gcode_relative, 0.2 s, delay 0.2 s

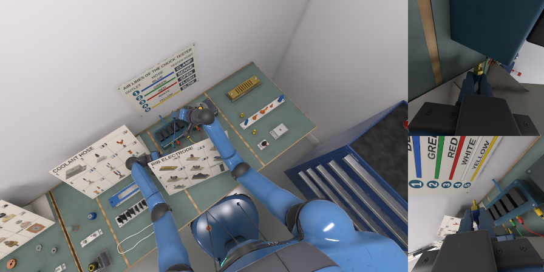R 712 25 279, 60 54 -59, -17 -64 -75, 16. L 591 145 46, -7 -87 -49, 9 -50 86, 14. Base. Camera 252 22 1157, 32 -9 -94, -41 -91 -5

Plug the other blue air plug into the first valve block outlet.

T1 G91 G1 X0.0 Y0.0 Z0.0 A0.0 B0.0 C0.0 S0.3
T2 G91 G1 X-0.9 Y-0.1 Z-0.2 A0.0 B0.0 C0.0 S0.1
M100 (base) 1.3 0.5 0.0
